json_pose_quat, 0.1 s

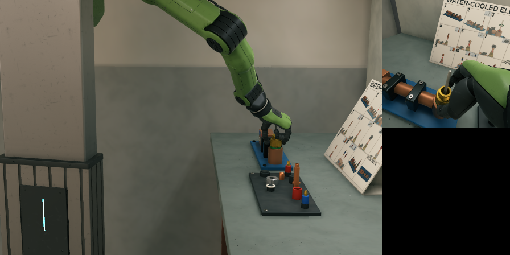R 312 -574 85, 39 10 -92, 25 -97 0, 22, tips 15 21 124, 16 72 125, 6 43 74, -10 40 66. Base. Camera -1669 -723 560, 95 20 -22, 21 -98 1
{"arm": {"position": [0.312, -0.574, 0.085], "rotation": [0.026, -0.971, -0.121, -0.202], "gripper": 0.022, "thumb": [0.015, 0.021, 0.124], "index": [0.016, 0.072, 0.125], "middle": [0.006, 0.043, 0.074], "ring": [-0.010, 0.040, 0.066]}, "base": [0.000, 0.000, 0.000]}

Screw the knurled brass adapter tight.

{"arm": {"position": [0.312, -0.577, 0.085], "rotation": [0.063, -0.935, -0.279, -0.210], "gripper": 0.017, "thumb": [0.015, 0.025, 0.124], "index": [0.016, 0.068, 0.125]}}
